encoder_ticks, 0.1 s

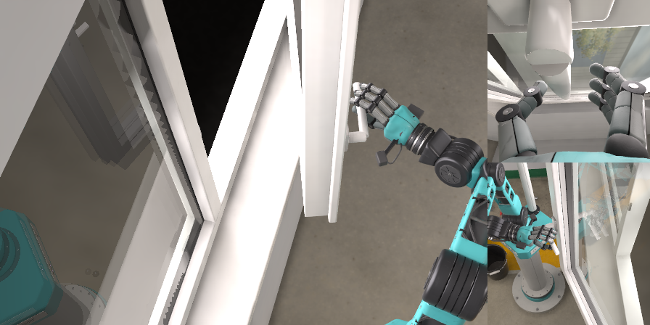R joints 55 7 100 -80 -4 -18, 472 -122 1424, 91 42 1, -2 1 100, 50, tips 0 -34 122, 19 30 123, 0 31 123, -19 31 123. Camera -104 330 2709, 41 -13 -90, -46 -88 -8
2671,2125,3188,1135,2008,1846,50,0,-34,122,19,30,123,0,31,123,-19,31,123

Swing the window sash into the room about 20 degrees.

2681,2123,3191,1131,2009,1844,56,0,-37,122,19,35,123,0,36,123,-19,36,123
